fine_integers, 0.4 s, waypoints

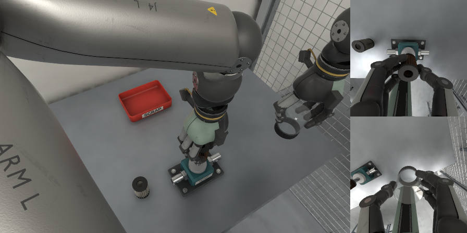R 477 -74 193, 0 0 -100, 0 -100 0, 52, tips 0 -35 144, 23 23 146, 0 35 146, -23 26 146. L 442 158 144, 0 0 -100, 34 -94 0, 32, tips 0 25 145, 23 -12 146, 0 -25 146, -23 -11 146. Base. Camera 188 258 625, 59 -8 -80, -12 -99 1
47712,-7377,19328,31413,-73,11,5205,0,-3507,14447,2303,2336,14639,0,3468,14642,-2303,2558,14624,44183,15809,14422,30910,5431,27,3191,0,2507,14463,2303,-1228,14648,0,-2454,14643,-2303,-1080,14618,0,0,0

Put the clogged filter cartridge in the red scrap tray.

47713,-7373,19344,31408,-73,11,3714,0,-217,13351,2303,646,14115,0,1528,14240,-2303,677,13963,44186,15941,15826,30916,5436,19,1736,0,965,13967,2303,-353,14304,0,-1722,14428,-2303,-448,14354,10,8,1
